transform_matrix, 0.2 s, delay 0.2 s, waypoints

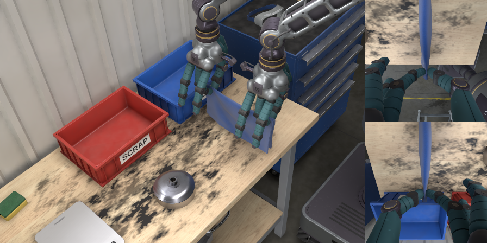R 540 -585 173, 1 0 -100, 100 1 1, 2, tips 0 -21 232, 37 124 232, 0 10 234, -37 124 232. L 534 -318 173, 0 1 -100, -100 0 0, 2, tips 0 18 232, 37 -125 232, 0 -12 235, -37 -124 232. Camera 1487 323 1304, -46 -54 -70, -69 72 -9
right matrix: -0.008 1.000 0.006 0.540 1.000 0.008 0.002 -0.585 0.002 0.006 -1.000 0.173; gripper: 0.002; thumb: 0.000 -0.021 0.232; index: 0.037 0.124 0.232; middle: 0.000 0.010 0.234; ring: -0.037 0.124 0.232
left matrix: 0.002 -1.000 0.004 0.534 -1.000 -0.002 0.007 -0.318 -0.007 -0.004 -1.000 0.173; gripper: 0.002; thumb: 0.000 0.018 0.232; index: 0.037 -0.125 0.232; middle: 0.000 -0.012 0.235; ring: -0.037 -0.124 0.232

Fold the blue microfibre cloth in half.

right matrix: -0.008 1.000 0.006 0.544 1.000 0.008 0.002 -0.586 0.002 0.006 -1.000 0.176; gripper: 0.000; thumb: 0.000 -0.011 0.228; middle: 0.000 -0.007 0.227
left matrix: 0.014 -1.000 0.007 0.537 -1.000 -0.014 0.004 -0.319 -0.004 -0.007 -1.000 0.176; gripper: 0.000; thumb: 0.000 0.006 0.227; middle: 0.000 0.006 0.227
